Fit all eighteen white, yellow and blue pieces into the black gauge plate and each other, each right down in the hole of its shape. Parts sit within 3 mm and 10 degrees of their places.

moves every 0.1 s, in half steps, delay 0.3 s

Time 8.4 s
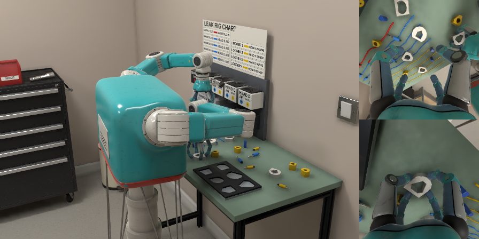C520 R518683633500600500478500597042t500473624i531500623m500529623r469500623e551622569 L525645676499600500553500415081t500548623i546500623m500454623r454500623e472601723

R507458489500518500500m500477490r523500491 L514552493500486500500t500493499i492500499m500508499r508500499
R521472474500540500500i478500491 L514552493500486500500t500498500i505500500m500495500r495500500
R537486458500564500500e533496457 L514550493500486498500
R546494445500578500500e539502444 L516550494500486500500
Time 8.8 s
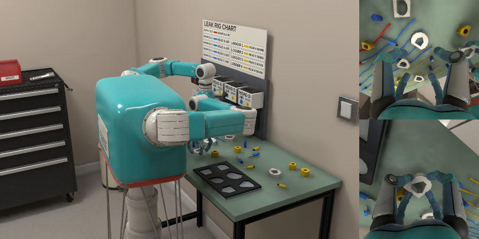C520 R519676632500600500484500599039t500475623i529500622m500528622r471500622e553619568 L529657674499600500562500421071t500544623i540500623m500460623r460500623e475608722

R550496438498582500500e541506432 L516550496500486500500
R554496433498584501500 L512548495500486500500
R554496433500584502500 L508540494500490498500
R550496440500582500500 L505534497500494498500
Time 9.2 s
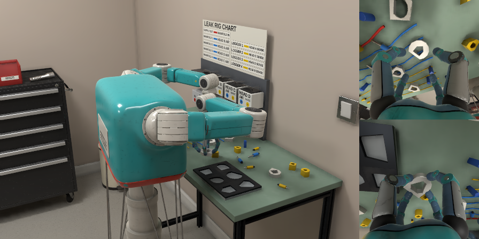C520 R528674621500600500537500593039t500475623i529500622m500527622r471500622e561619556 L532669673499600500570500429074t500544623i543500623m500457623r457500623e478615721

R541498450498574500500 L502530499
R526502469498552500500 L500522502
R512506484500528500500 L498512501
R504510493500512498500
